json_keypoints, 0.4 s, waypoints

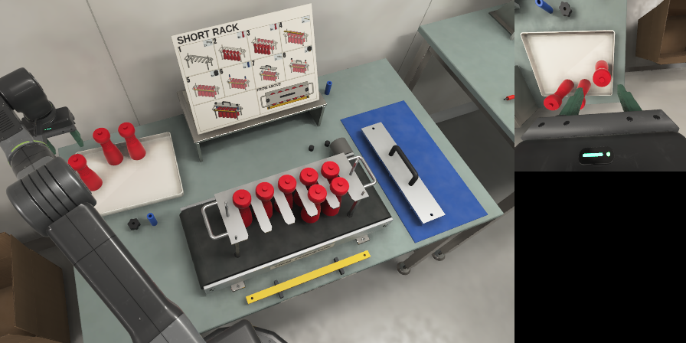R 793 88 225, -1 -1 -100, 17 98 -1, 64. Base. Camera 40 -63 1082, 42 -26 -87, -51 -86 1
{"arm": {"points": [794.4, 88.8, 344.6, 786.2, 46.7, 225.0, 800.8, 129.0, 224.2]}, "base": [0.0, 0.0, 0.000]}

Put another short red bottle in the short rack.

{"arm": {"points": [794.2, 90.6, 268.0, 786.5, 48.7, 148.3, 801.1, 131.0, 147.7]}, "base": [0.0, 0.1, 0.000]}
